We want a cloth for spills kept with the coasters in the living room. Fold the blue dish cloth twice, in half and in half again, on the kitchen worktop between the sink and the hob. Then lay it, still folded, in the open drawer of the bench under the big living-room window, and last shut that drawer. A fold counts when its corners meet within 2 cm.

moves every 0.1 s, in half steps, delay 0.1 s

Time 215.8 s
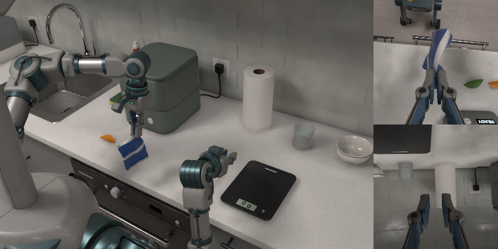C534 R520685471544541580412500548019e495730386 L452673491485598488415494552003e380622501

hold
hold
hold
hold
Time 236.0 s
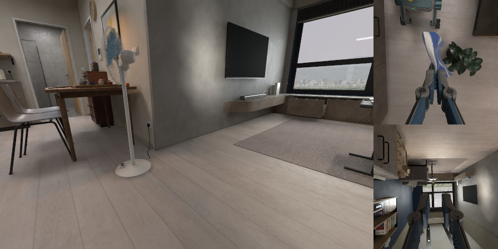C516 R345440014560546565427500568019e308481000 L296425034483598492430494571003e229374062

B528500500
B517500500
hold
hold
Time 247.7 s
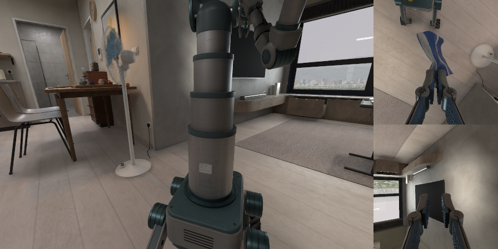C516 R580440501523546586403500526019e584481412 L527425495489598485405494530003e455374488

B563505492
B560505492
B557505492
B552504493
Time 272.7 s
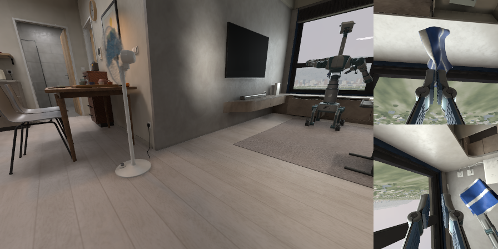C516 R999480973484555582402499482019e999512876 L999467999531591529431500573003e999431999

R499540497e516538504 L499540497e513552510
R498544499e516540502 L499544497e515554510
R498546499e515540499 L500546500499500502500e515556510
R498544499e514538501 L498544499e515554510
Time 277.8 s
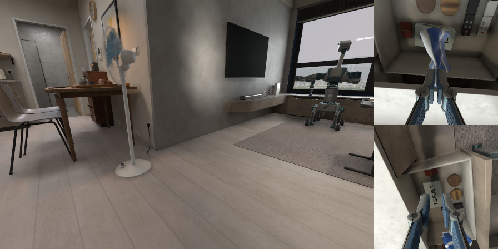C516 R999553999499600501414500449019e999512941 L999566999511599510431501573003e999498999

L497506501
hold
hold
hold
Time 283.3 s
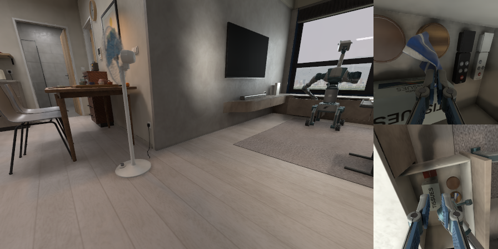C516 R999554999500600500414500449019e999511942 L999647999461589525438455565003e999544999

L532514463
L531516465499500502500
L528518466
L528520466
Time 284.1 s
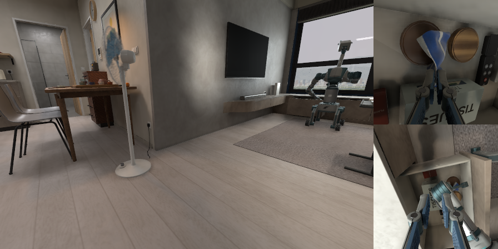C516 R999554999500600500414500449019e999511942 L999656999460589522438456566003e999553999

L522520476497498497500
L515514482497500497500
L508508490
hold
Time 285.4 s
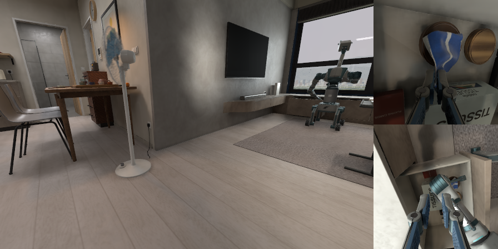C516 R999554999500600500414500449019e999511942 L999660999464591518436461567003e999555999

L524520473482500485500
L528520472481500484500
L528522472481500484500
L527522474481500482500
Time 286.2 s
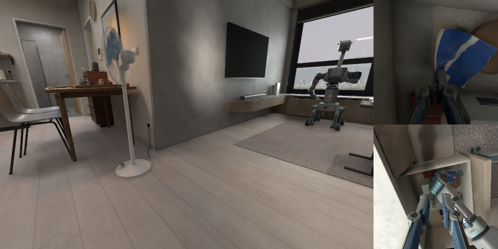C516 R999554999500600500414500449019e999511942 L999669999486599492431496572003e999559999

L524524477482500480500
L516520481484500485500
L511512487489500489500
L507506492
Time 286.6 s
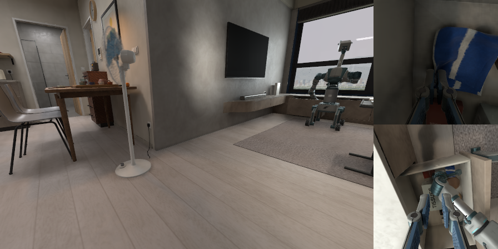C516 R999554999500600500414500449019e999511942 L999673999498598479432514572003e999562999

L501502496499500497500
hold
hold
L498500499500500500514
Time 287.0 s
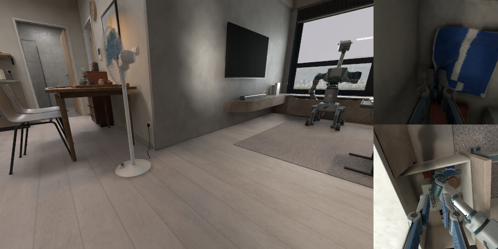C516 R999554999500600500414500449019e999511942 L999674999500597477432516571003e999562999

L498498499
hold
L500498500
L500492500
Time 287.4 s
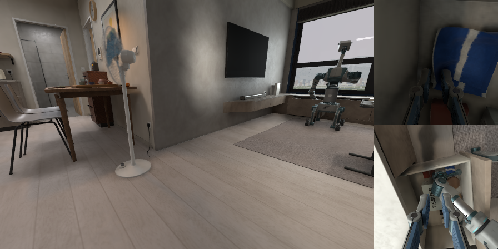C516 R999554999500600500414500449019e999511942 L999673999500597477432517571017e999562999

L500482500
L495472502
L487464506
L484464509e475478536
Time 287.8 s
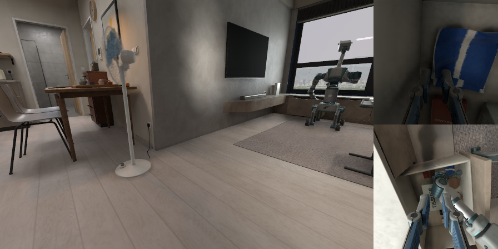C516 R999554999500600500414500449019e999511942 L999668999500597478432516572017e999559999

L485470511
L490482509
hold
hold
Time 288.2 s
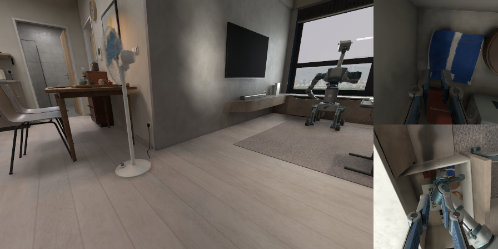C516 R999554999500600500414500449019e999511942 L999663999500597477432516571017e999556999

R501500498
L498502499
L494508504502500501500
L489518511505500504500
L483526517509500505500
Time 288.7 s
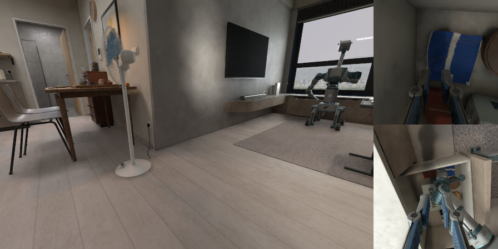C516 R999554999500600500414500449019e999511942 L999664999499598478432515572017e999557999

L479530520510500506500
L483528517509500505500
L489520513507500503500
L493510508
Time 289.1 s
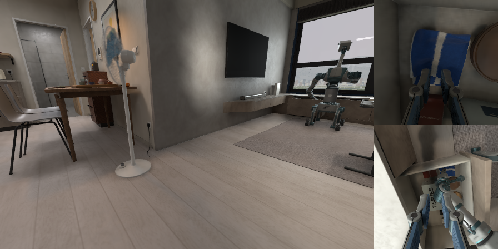C516 R999554999500600500414500449019e999511942 L999670999495599484431508572017e999559999

L497502501502500501500
L500500500
hold
L500502500
L496508499
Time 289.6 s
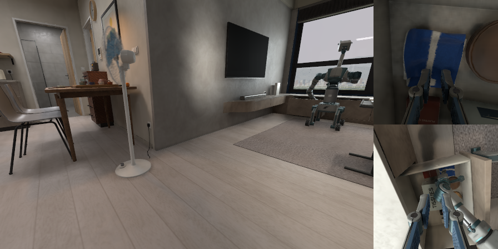C516 R999554999500600500414500449019e999511942 L999671999494599485431507572017e999559999

L493516497
L493516495
L494512498
L498506499
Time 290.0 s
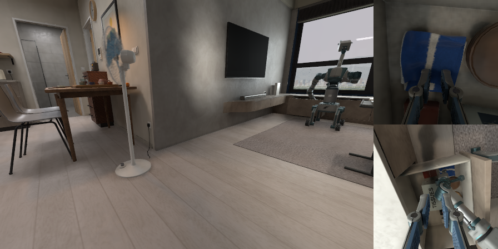C516 R999554999500600500414500449019e999511942 L999674999494599485431507572017e999560999

hold
hold
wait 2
L498502499
hold
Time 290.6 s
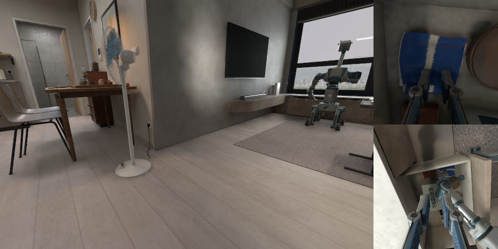C516 R999554999500600500414500449019e999511942 L999674999494599485431507572017e999560999

L501502498
L501502498
L500504500
hold
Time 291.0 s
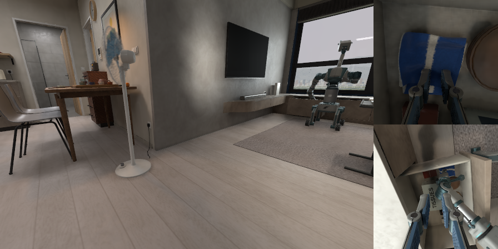C516 R999554999500600500414500449019e999511942 L999675999494599485431507572017e999560999

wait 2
L500502500
L501502503
L502502505
L504502506
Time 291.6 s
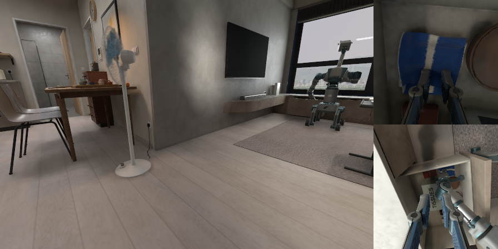C516 R999554999500600500414500449019e999511942 L999675999494599485431507572017e999560999

L502502505
L502502507
L502502507
L502502505
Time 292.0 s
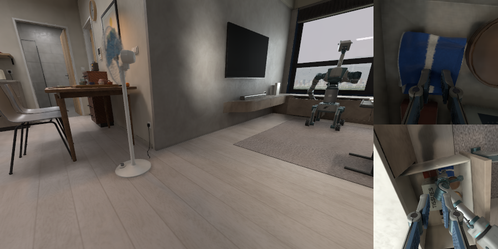C516 R999554999500600500414500449019e999511942 L999675999494599485431507572017e999560999

hold
hold
hold
L499502502
L501502503
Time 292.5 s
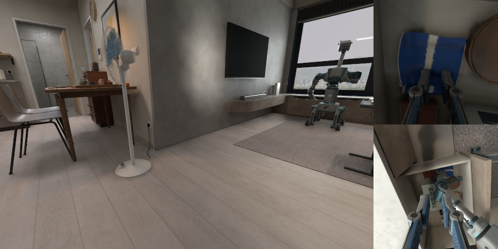C516 R999554999500600500414500449019e999511942 L999675999494599485431507572017e999560999

L503502503
L503502503
L503500503
L505500504
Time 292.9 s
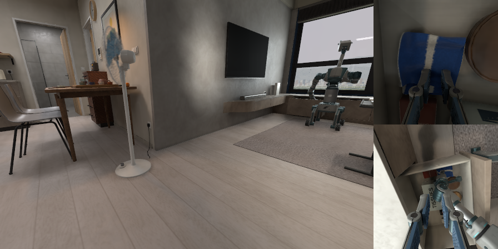C516 R999554999500600500414500449019e999511942 L999675999494599485431507572017e999560999

L505502504
L504502501
L504502501
L505502504
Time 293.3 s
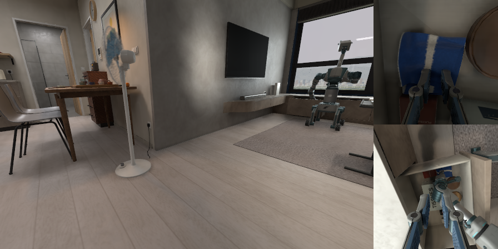C516 R999554999500600500414500449019e999511942 L999675999494599485431507572017e999560999

hold
hold
hold
L498500499
L497500497
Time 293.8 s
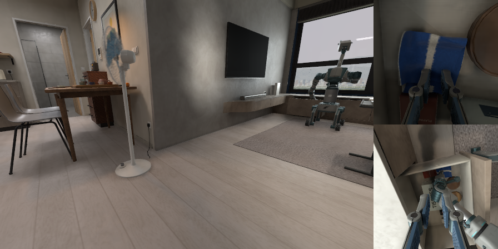C516 R999554999500600500414500449019e999511942 L999675999494599485431507572017e999560999

L494502493
L491502490
L492500488
L492500488
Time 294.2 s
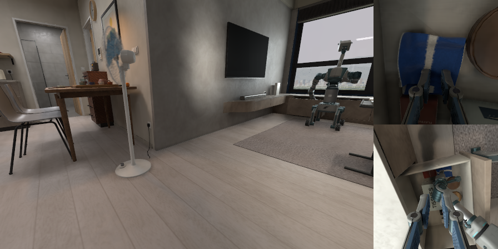C516 R999554999500600500414500449019e999511942 L999675999494599485431507572017e999560999

L492500488
L491500490
L493502491
L494502493
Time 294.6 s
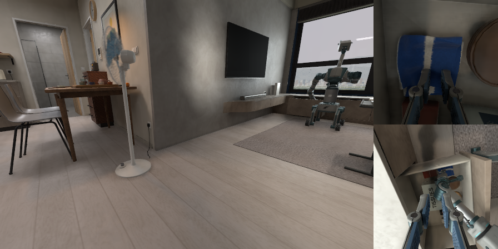C516 R999554999500600500414500449019e999511942 L999674999494599485431507572017e999561999

hold
L499502497
hold
hold
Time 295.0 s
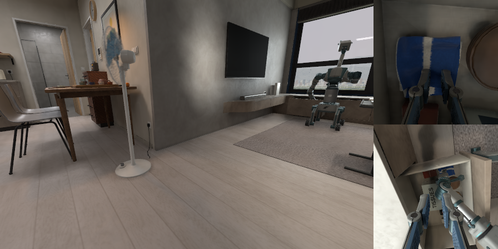C516 R999554999500600500414500449019e999511942 L999675999494599485431507572017e999561999

hold
L498494499
L501484498
L506478496498500499500
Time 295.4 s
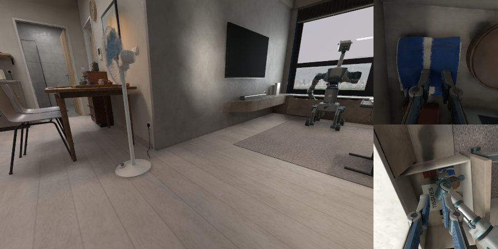C516 R999554999500600500414500449019e999511942 L999673999494599485431507572017e999560999

L512476492496500499500
L516478487493500495500
L519482484493500495500
L516488487494500498500
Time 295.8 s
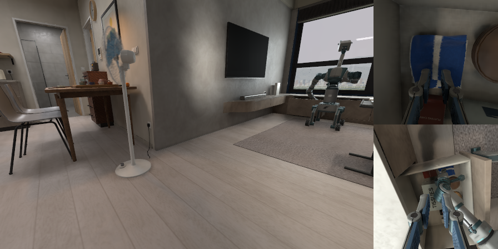C516 R999554999500600500414500449019e999511942 L999668999497598481432512572017e999559999

L513490490494500498500
L507496494
hold
hold
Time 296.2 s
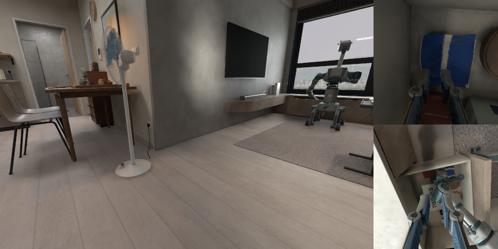C516 R999554999500600500414500449019e999511942 L999667999498598479432514572017e999558999

hold
L493504506503500499505
L489506513
L486510520504502500500
L484512526507502498500
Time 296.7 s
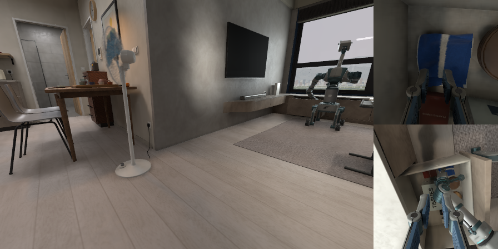C516 R999554999500600500414500449019e999511942 L999668999498598480432513572022e999558999

L482516525509502499500
L482518523509502499500
L485518518
L488516515503500497500
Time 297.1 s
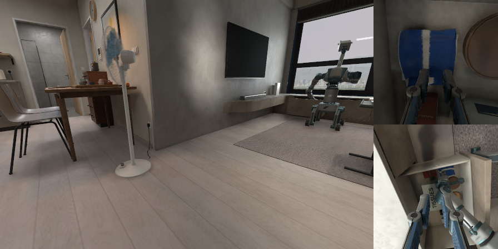C516 R999554999500600500414500449019e999511942 L999671999499599486433510574022e999559999

L492512510503500497500
L494508504
L497506501502502501500
hold
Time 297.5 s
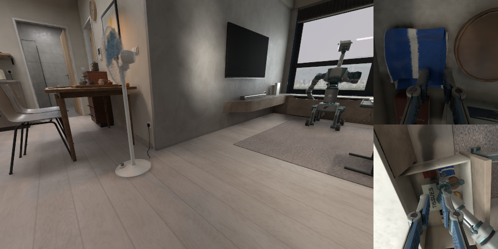C516 R999554999500600500414500449019e999511942 L999674999500599487433510574022e999560999

L500500500
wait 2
L501502498
L501506496
hold
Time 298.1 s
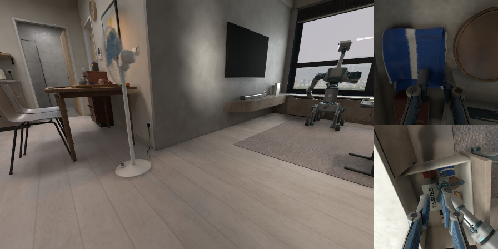C516 R999554999500600500414500449019e999511942 L999674999499599487434509574022e999560999

hold
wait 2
L500502500
L500504500
L501506498
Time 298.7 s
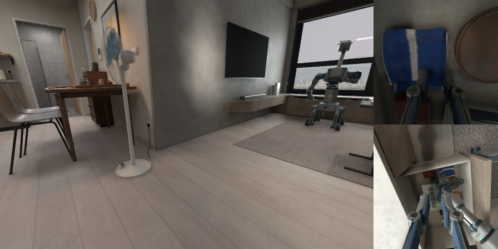C516 R999554999500600500414500449019e999511942 L999675999499599487434509574022e999560999

L499506497
hold
hold
hold
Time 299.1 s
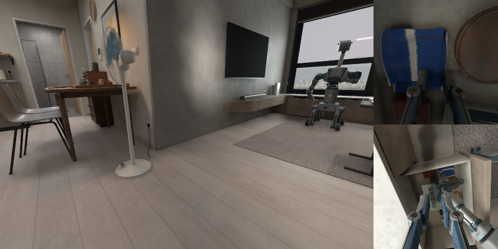C516 R999554999500600500414500449019e999511942 L999675999499599488434509574022e999560999

L501504498500500500490
L501502498500500500490
hold
hold
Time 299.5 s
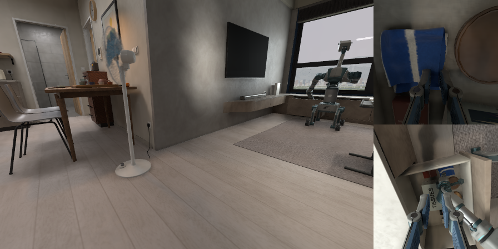C516 R999554999500600500414500449019e999511942 L999675999499599488434509574012e999560999

L499504497
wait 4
L499502497
hold
hold
L501504498
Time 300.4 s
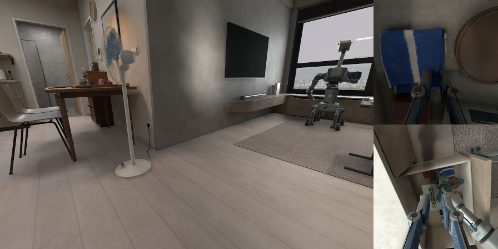C516 R999554999500600500414500449019e999511942 L999675999499599488434509574012e999560999

hold
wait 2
L499502497
hold
hold
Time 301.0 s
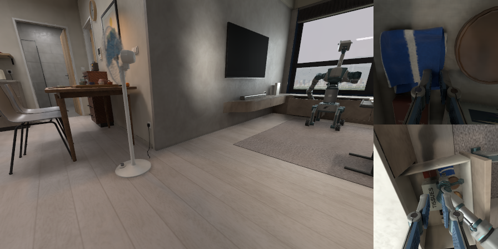C516 R999554999500600500414500449019e999511942 L999675999499599488434509574012e999560999

hold
L499498497
L499494497
L501488498
L501484498
L504482495498500499503
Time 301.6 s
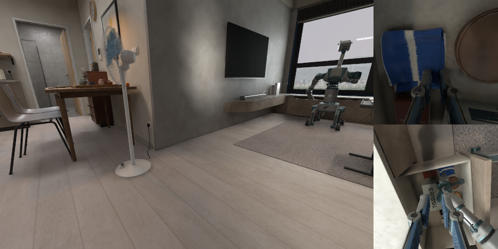C516 R999554999500600500414500449019e999511942 L999673999499599488434509574012e999559999

L511482489496498500500
L517486485
L518492481495498502500
L519494479
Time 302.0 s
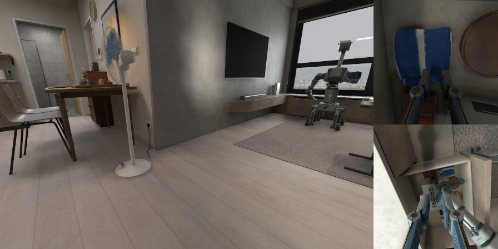C516 R999554999500600500414500449019e999511942 L999670999499599485433510573015e999559999

L518492481495500502500
L515494484
L511496489497498501500
hold
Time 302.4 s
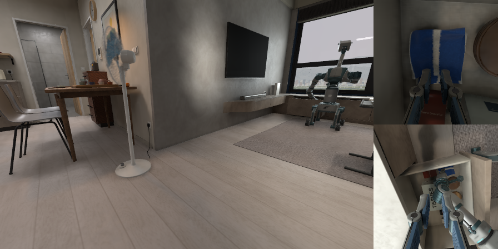C516 R999554999500600500414500449019e999511942 L999668999498598482432512573015e999559999

hold
hold
L498478499
L495450502
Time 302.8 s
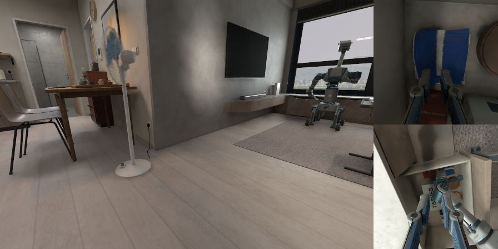C516 R999554999500600500414500449019e999511942 L999668999498598481432512572015e999558999

L492426505499500502500
L490410505e465456551
L490402505499502504500
L489400506
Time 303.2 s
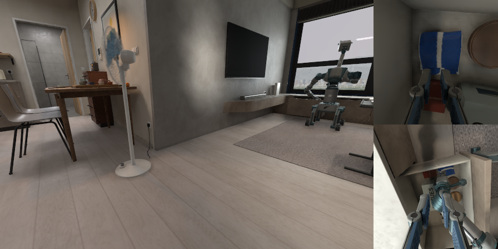C516 R999554999500600500414500449019e999511942 L999650999497598482432512572015e999550999

L489400506499500504500
L486402508500500504500
L482404512
L474406518502500505500e470448533
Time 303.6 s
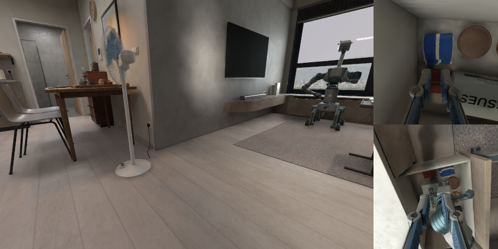C516 R999554999500600500414500449019e999511942 L999629999496598482432510572015e999540999

L469408524504500506500e469444531
L464410527502500507500
L463410529502500505500
L463410529504500506500
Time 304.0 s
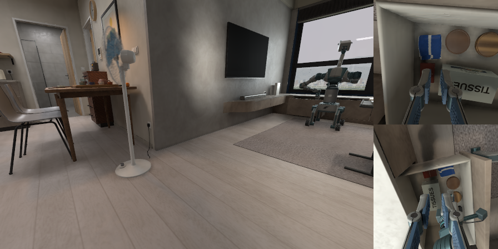C516 R999554999500600500414500449019e999511942 L999608999493598484431506572015e999528999

L463410529504500506500
L458414525504502506500
L441432514
L420454501503502503500
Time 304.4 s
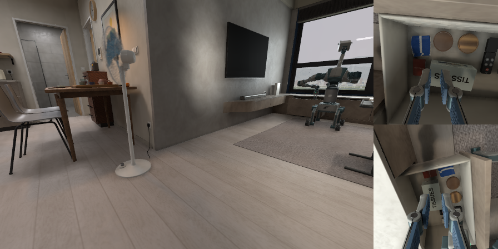C516 R999554999500600500414500449019e999511942 L999589999490599488432502573015e999517999

L407480490504502501500
L402498481502502501500
L400506476500504500500
L402506477503504499500
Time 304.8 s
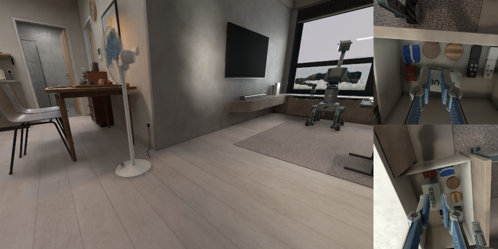C516 R999554999500600500414500449019e999511942 L999586999490599490433500574015e999504999

L402506477503502499500
L404506476501502498500
L422506480501502498500
L446504485
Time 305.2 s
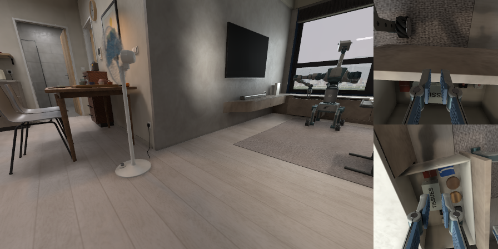C516 R999554999500600500414500449019e999511942 L999587999491599492435500576015e999489999

L471502491500502500500
hold
hold
hold
